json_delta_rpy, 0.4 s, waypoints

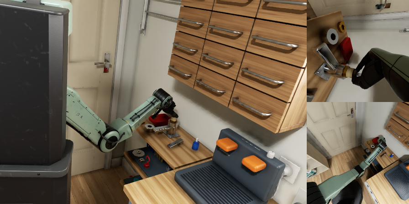R 598 -604 133, 18 -77 -62, 97 23 0, 8, tips 20 35 148, 21 73 150, 8 53 85, -13 48 75. Base. Camera -593 -187 701, 90 -21 -38, -16 -97 16

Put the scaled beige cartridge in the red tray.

{"arm": {"position": {"x": 21.5, "y": 19.6, "z": 33.9}, "grip": 0.00, "thumb": {"thumb_x": -0.1, "thumb_y": 5.7, "thumb_z": -1.1}, "index": {"index_x": 1.0, "index_y": -6.0, "index_z": -1.0}, "middle": {"middle_x": 0.0, "middle_y": 0.1, "middle_z": -5.4}, "ring": {"ring_x": 0.0, "ring_y": 0.5, "ring_z": -4.0}}}
